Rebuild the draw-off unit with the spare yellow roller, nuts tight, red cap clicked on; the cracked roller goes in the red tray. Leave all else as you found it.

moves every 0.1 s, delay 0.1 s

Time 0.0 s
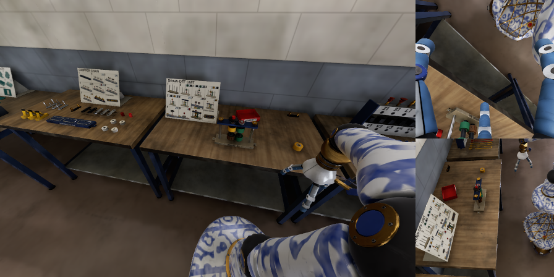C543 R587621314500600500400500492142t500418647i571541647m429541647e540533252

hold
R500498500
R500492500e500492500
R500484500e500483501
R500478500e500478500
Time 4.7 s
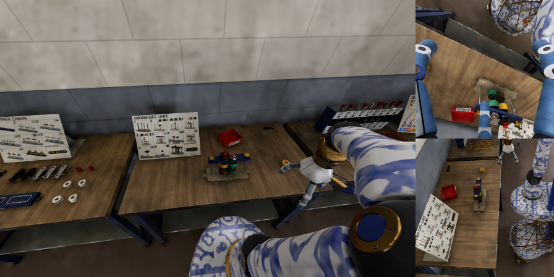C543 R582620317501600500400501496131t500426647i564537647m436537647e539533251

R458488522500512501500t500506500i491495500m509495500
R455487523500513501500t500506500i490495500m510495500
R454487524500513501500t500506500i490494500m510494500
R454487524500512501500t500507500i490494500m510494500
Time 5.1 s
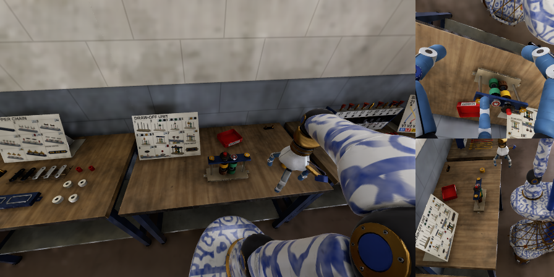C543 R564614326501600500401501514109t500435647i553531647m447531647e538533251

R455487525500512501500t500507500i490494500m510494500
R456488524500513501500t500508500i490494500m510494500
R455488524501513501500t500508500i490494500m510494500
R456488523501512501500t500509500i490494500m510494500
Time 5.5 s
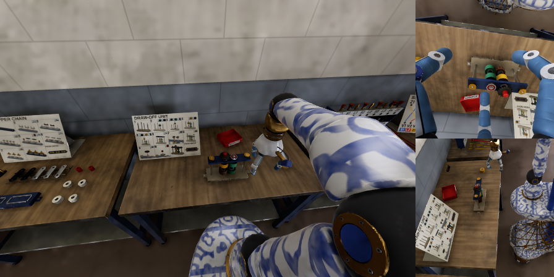C543 R545609336501600500405501532085t500444647i541524647m459524647e536532257

R459488522500511501500t500509500i489494500m511494500
R465490519500510501500t500509500i495498500m505498500
R474493514500507501500t500512500i495497500m505497500
R483495508500505501500t500512500i497498500m503498500
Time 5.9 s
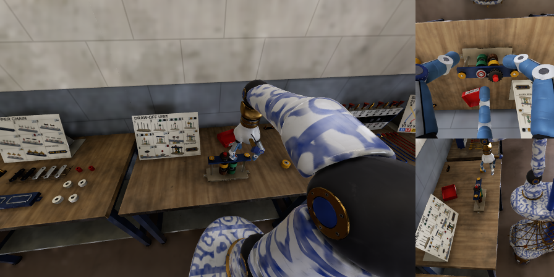C543 R529604344501600500411501546063t500455647i532518647m468518647e534532264

R492497504t500504499i494496498m506496498
Rt500517495i476486490m524486490
Rt500504500i499500500m501500500
Rt500513497i488493495m512493495
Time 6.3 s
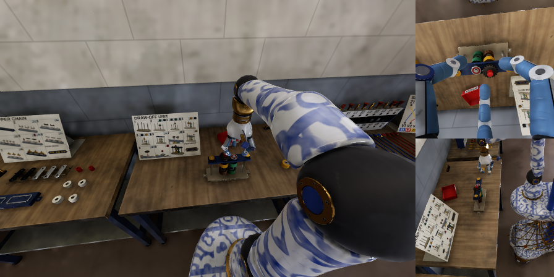C543 R526603346500600500413501549034t500469645i519511643m481511643e534532266

R500501501t500496502i512507504m488507504
R499504508
R498507516
R496513528501499501500t500497501i505503502m495503502
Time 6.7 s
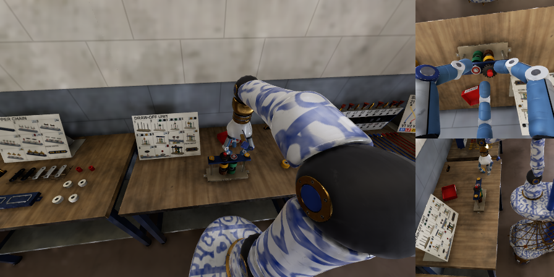C543 R525605348500600500413500549044t500469646i525515645m475515645e533532269

R495517537501498501500
R495518539501498500500
R496517536501498500500
R497512527
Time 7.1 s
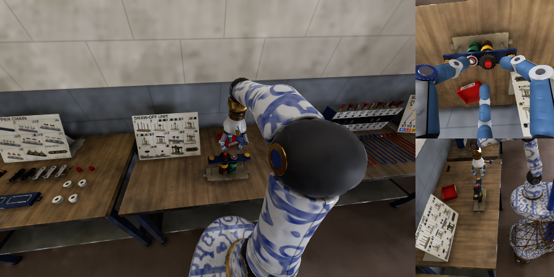C543 R523611363500600500412500547050t500467646i529517647m472517647e530535284

R498508518
R498504509
hold
hold
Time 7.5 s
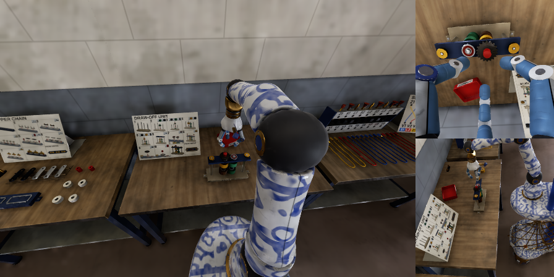C543 R522615369500600500411500546050t500467646i529517647m472517647e529536289

hold
R500506501500499500500t500499500i501500500m499500500
R498515502500497500500
R496526504500496500500
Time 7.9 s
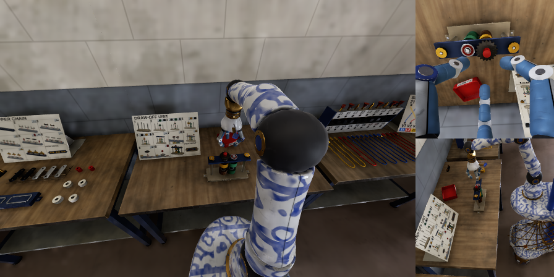C543 R522616370500600501411499545050t500467646i529516647m471517647e528537290

R495534506500495500500
R496535506500496500500
R497531504500497500500
R499524501
